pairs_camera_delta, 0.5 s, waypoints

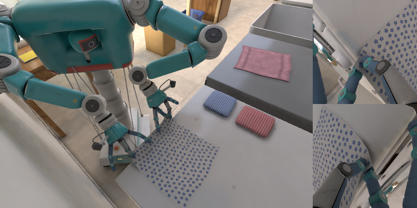R -87 178 565, 55 82 16, -27 -1 96, 0, tips 0 -4 124, 75 0 122, 0 4 127, -75 0 122. L 52 50 668, 56 76 34, 67 -17 -72, 0, tips 0 2 124, 84 0 118, 0 -7 127, -85 0 117. Camera 572, -6 -65 -76

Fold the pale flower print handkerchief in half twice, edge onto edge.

R: position x=+0 y=-67 z=-85 rotation rx=+1.0 ry=-4.2 rz=+0.8 thumb thumb_x=+0 thumb_y=+18 thumb_z=-12 index index_x=+0 index_y=+0 index_z=+0 middle middle_x=+0 middle_y=-30 middle_z=-20 ring ring_x=+0 ring_y=+0 ring_z=+0 | L: position x=-1 y=-65 z=-85 rotation rx=+6.0 ry=-3.5 rz=+2.5 thumb thumb_x=+0 thumb_y=-28 thumb_z=-24 index index_x=-4 index_y=+0 index_z=+2 middle middle_x=+0 middle_y=+42 middle_z=-40 ring ring_x=+8 ring_y=+0 ring_z=+4
